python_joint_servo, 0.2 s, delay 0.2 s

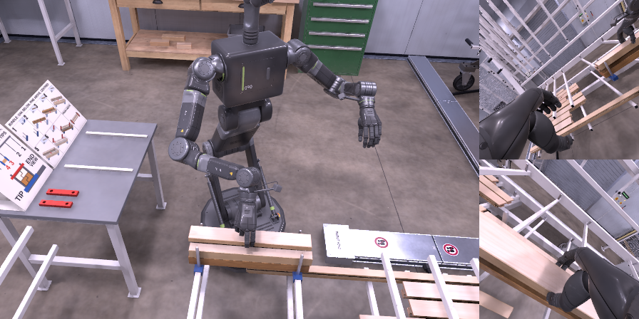R joints 40 31 -41 85 15 -81 61, 567 -268 197, 0 1 -100, 87 -49 -1, 50, tips 16 14 124, 24 79 126, 7 79 125, -11 43 56, -22 42 51. L joints 1 48 12 123 63 -63 -6, 434 313 349, 31 -14 -94, -84 41 -34, 60, tips 15 -9 124, 21 -84 125, 4 -84 125, -12 -85 122, -27 -87 109. Torso joints 389. Base. Camera 1255 -661 1261, -67 33 -66, 43 90 2
right.servo_j([0.691, 0.538, -0.724, 1.490, 0.258, -1.412, 1.072])
right.gripper.move(0.050)
right.move_thumb(0.016, 0.014, 0.124)
right.move_index(0.024, 0.079, 0.126)
right.move_middle(0.007, 0.079, 0.125)
right.move_ring(-0.011, 0.043, 0.056)
right.move_little(-0.022, 0.042, 0.051)
left.servo_j([0.015, 0.845, 0.205, 2.144, 1.095, -1.103, -0.113])
left.gripper.move(0.060)
left.move_thumb(0.015, -0.009, 0.124)
left.move_index(0.021, -0.084, 0.125)
left.move_middle(0.004, -0.084, 0.125)
left.move_ring(-0.012, -0.085, 0.122)
left.move_little(-0.027, -0.087, 0.109)
torso.move(0.389)
base.move(0.000, 0.000, 0.000)

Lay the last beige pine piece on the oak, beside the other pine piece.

right.servo_j([0.684, 0.531, -0.725, 1.481, 0.260, -1.412, 1.073])
right.gripper.move(0.035)
right.move_thumb(0.019, 0.048, 0.115)
right.move_index(0.022, 0.062, 0.123)
right.move_middle(0.006, 0.063, 0.121)
right.move_little(-0.021, 0.041, 0.052)
left.servo_j([0.014, 0.845, 0.206, 2.144, 1.095, -1.103, -0.114])
